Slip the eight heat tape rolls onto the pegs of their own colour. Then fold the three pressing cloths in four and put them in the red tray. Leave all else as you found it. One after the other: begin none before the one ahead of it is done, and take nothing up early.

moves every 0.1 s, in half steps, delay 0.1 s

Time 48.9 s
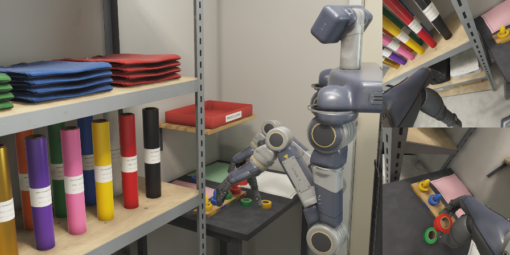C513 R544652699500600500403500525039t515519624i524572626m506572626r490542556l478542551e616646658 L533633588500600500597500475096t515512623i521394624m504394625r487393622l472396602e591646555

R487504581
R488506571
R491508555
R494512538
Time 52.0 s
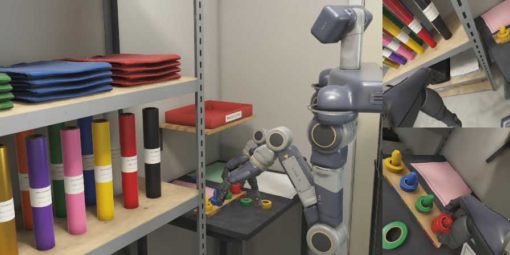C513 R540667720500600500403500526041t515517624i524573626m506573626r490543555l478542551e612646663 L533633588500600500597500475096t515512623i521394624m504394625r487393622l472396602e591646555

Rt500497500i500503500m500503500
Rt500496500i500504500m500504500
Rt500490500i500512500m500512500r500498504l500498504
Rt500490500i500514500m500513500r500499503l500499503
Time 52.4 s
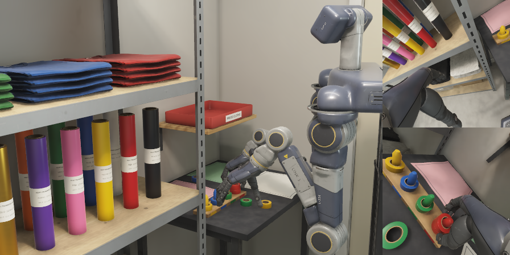C513 R540667720500600500403500525053t515512624i524580626m506580626r490542556l478541552e612646663 L533633588500600500597500475096t515512623i521394624m504394625r487393622l472396602e591646555

Rr500498506l501498506
Ri499504499r500499504l500499503
Rl500500503
Rr500500502l500500502
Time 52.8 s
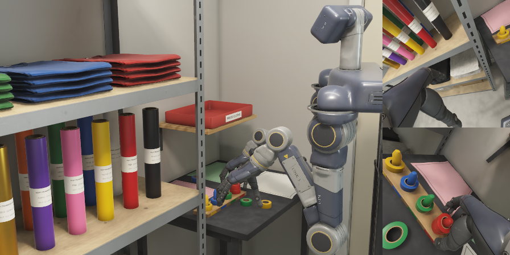C513 R540667720500600500403500525069t515504624i523589625m506589626r490540562l478540557e612646663 L533633588500600500597500475096t515512623i521394624m504394625r487393622l472396602e591646555

Rr500500502
Rr500500502
Rr500500502l500500501
R502496498t500504500i500496500m500496499r500500502l501499501
R504478500t501505500i500497500m500498499
R504458500t500503500i500497500m500497500
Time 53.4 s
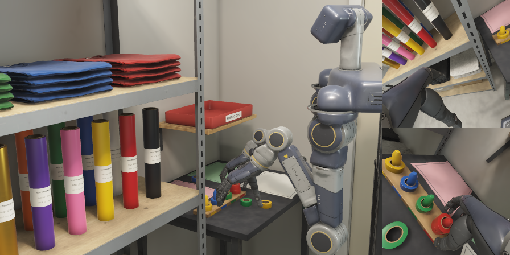C513 R540665720500600500403500525064t515507624i523587625m506586625r490540566l479539559e612646664 L533633588500600500597500475096t515512623i521394624m504394625r487393622l472396602e591646555

R509442489t500505500i500496500m500497500
R516440475t500499500i500499500m500499500
R527458456t500499500
R536484438
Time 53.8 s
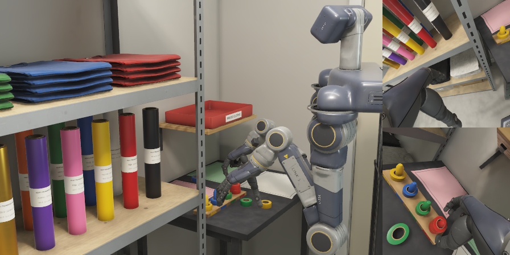C513 R544654715500600500403500526061t515509624i523585625m506585625r490540566l479539559e611646664 L533633589500600500597500475096t515512623i521394624m504394625r487393622l472396602e591646555

R538510428
R532526428
R519540443
R508544461
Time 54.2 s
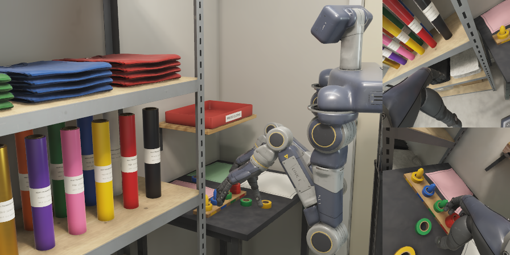C513 R550659701500600500403500526062t515508624i523585625m506585625r490540566l479539559e623646651 L534633588500600500597500475096t515512623i521394624m504394625r487393622l472396602e591646555

R502540472
R501530480
R501516490
R502504496
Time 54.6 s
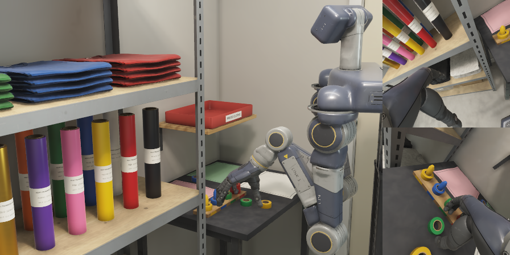C513 R550666697500600500403500526062t515508624i523585625m506585625r490540566l479539559e628645646 L533633588500600500597500475096t515512623i521394624m504394625r487393622l472396602e591646555

hold
hold
R502506500
R504514500
R504522498
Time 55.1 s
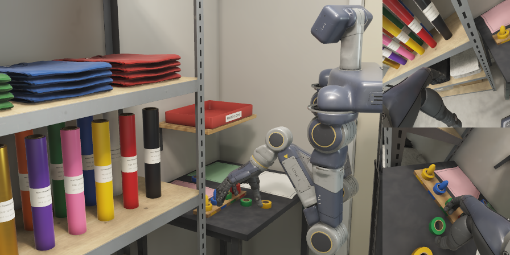C513 R550668697500600500403500525062t515508624i523585625m506585625r490540566l479539559e629644645 L533633588500600500597500475096t515512623i521394624m504394625r487393622l472396602e591646555

R504526498
R502526498
R500524500
R500518500
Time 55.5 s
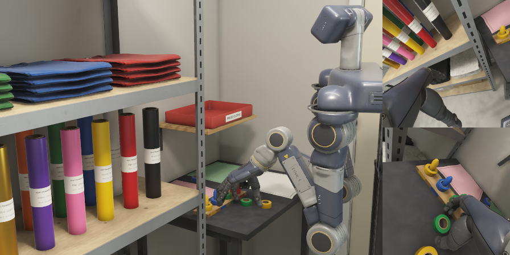C513 R550673697500600500403500525062t515508624i523585625m506585625r490540566l479539559e630644644 L533633588500600500597500475096t515512623i521394624m504394625r487393622l472396602e591646555

R502512498
hold
hold
hold
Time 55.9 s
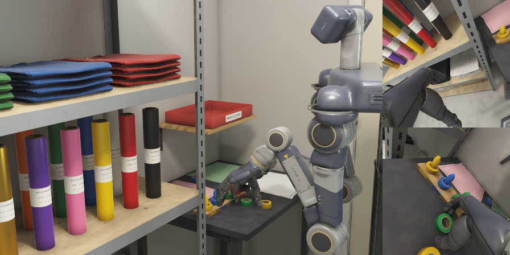C513 R550675696500600500403500526062t515508624i523585625m506585625r490540566l479539559e631644643 L533633588500600500597500475096t515512623i521394624m504394625r487393622l472396602e591646555

Rt500504500i500495500m500496500
Rt500512500i500487500m500488500
Rt500512500m500488500
Rt500511500i500490500m500489500
Rt500498500i500499500m500501500
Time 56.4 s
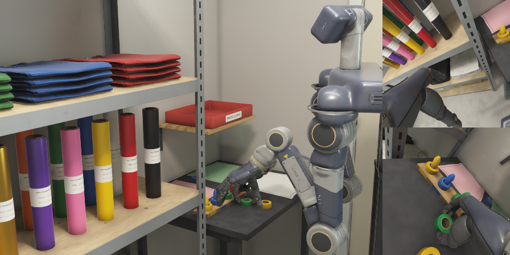C513 R550675696500600500403500525041t515518625i524573625m506574626r490540566l479539559e631644643 L533633588500600500597500475096t515512623i521394624m504394625r487393622l472396602e591646555

Rt501505499i500499500m500498499r500500499
R502500500t501512498i499496499m500495498r500500497l500500498
Rt501517497i499493499m500492498
Rr500500497l501500497
Rt501517497i499491499m500490498r500500497
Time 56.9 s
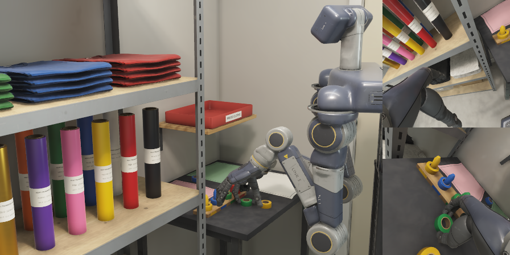C513 R550675696500600500403500526039t515519624i523573625m506574625r490540563l479539557e631644643 L533633588500600500597500475096t515512623i521394624m504394625r487393622l472396602e591646555

Rr500500497l501501497
Rr500500497
Rr500500497l500500498
Rl500500498
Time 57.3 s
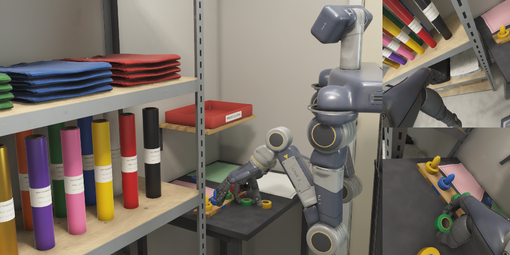C513 R550675696500600500403500525039t515519624i523572626m506573625r491540559l479539554e631644643 L533633588500600500597500475096t515512623i521394624m504394625r487393622l472396602e591646555

Rr499501498
hold
R502500500t501518496l500501499
hold
Rr500501499l500501499
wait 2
R502482500r500501499l500501499
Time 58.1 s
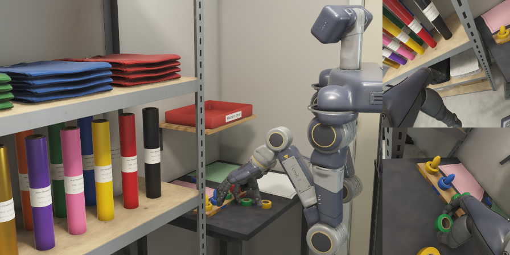C513 R550675696500600500403500525039t515519624i523572626m506573625r490541557l478541551e631644643 L533633588500600500597500475096t515512623i521394624m504394625r487393622l472396602e591646555

R502460500
R502436500
R500424500
R492422504
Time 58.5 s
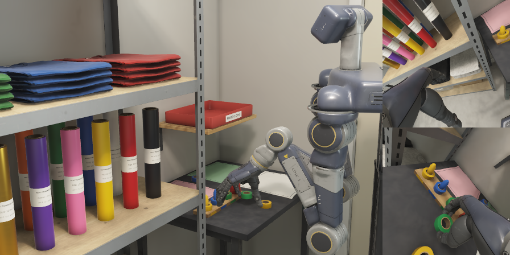C513 R550663697500600500403500526039t515519624i523573626m506573625r490542556l478542551e627645647 L533633588500600500597500475096t515512623i521394624m504394625r487393622l472396602e591646555

R479430511
R453452523
R432476530
R432494530
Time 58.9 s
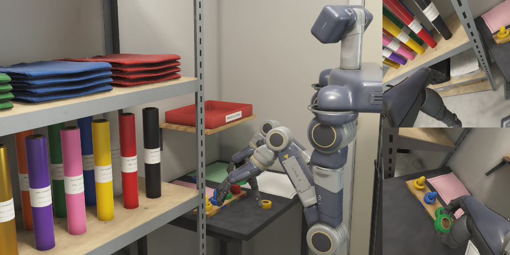C513 R540652701500600500403500526039t515519624i523573626m506573625r490542556l478542551e615646660 L533633588500600500597500475096t515512623i521394624m504394625r487393622l472396602e591646555

R443504524
R461512516e482496525
R475514510
R488510505
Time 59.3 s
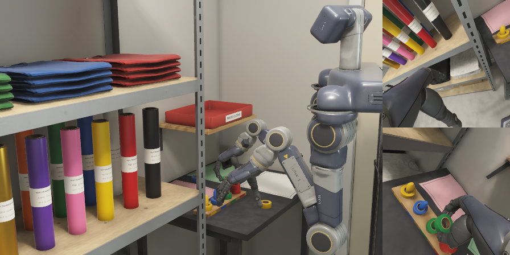C513 R531655706501600500403501526039t515519624i523573626m506573625r490542556l478542551e609645666 L533633588500600500597500475096t515512623i521394624m504394625r487393622l472396602e591646555

hold
hold
hold
R502506498
R502516496
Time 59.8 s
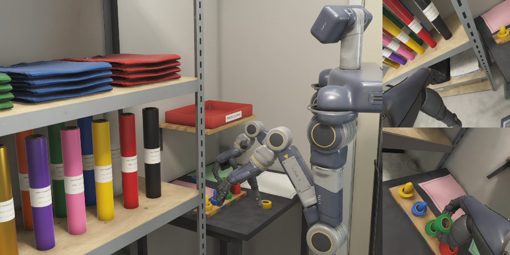C513 R530655706500600500403500525039t515519624i523573626m506573625r490542556l478542551e610645666 L533633588500600500597500475096t515512623i521394624m504394625r487393622l472396602e591646555

R504524496
R504530496
R502532498
R502534498
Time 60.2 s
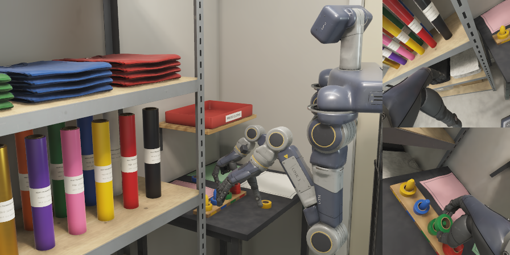C513 R530661705500600500403500526039t515519624i523573626m506574625r490542556l478542551e612646663 L533633588500600500597500475096t515512623i521394624m504394625r487393622l472396602e591646555

R502526500
R500516500
R500506498t500517497i500491498r500501500
R502502498
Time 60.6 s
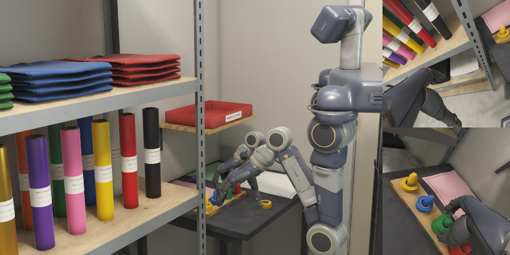C513 R530666705500600500403500526039t515519624i523572626m506573625r490542556l478542551e614646661 L533633588500600500597500475096t515512623i521394624m504394625r487393622l472396602e591646555

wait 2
Rt501509499i499496499m500495499
Rt500501500i499500500m500500501
Rt500499500i500502500m500502500
Rt500498500i500503500m500503500
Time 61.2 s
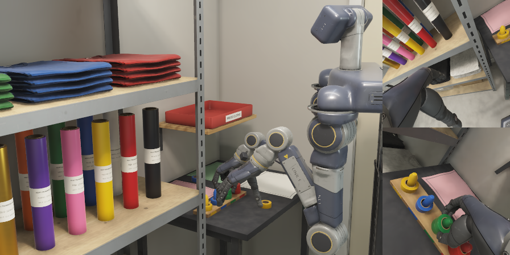C513 R530666705500600500403500526041t514517625i524573625m506575626r490543556l478542551e614646661 L533633588500600500597500475096t515512623i521394624m504394625r487393622l472396602e591646555

Rt500497500i500504500m500504499
Rt500493500i500508500m500507500r500499502l500499501
Rt500487500i500514500m500513500r500500504l501498505
Rt501490500r500499503l500499504
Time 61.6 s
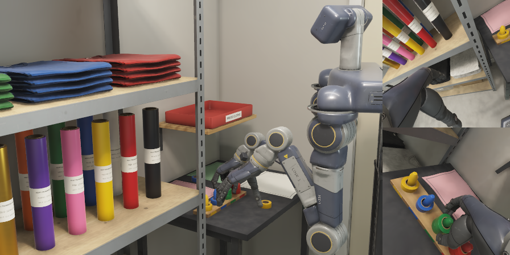C513 R530667705500600500403500526058t514510625i524583626m506583626r490542558l478541552e614646661 L533633588500600500597500475096t515512623i521394624m504394625r487393622l472396602e591646555

Rr500498506l501498504
Rl500499504
Rr499501503l501499504
Rr500500502l500500502
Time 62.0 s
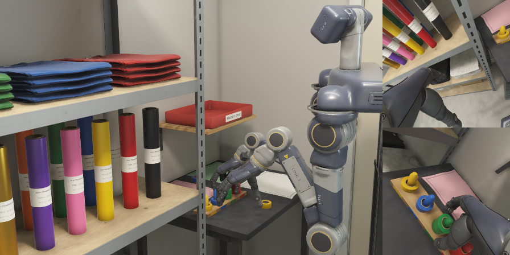C513 R530667705500600500403500526070t515504625i524589625m506590626r490541564l479539558e614646661 L533633588500600500597500475096t515512623i521394624m504394625r487393622l472396602e591646555

Rr500500502l500500502
Rl500500501
hold
R502488498t500499500i500501500m500501500r500499501
R502468498
R512448495
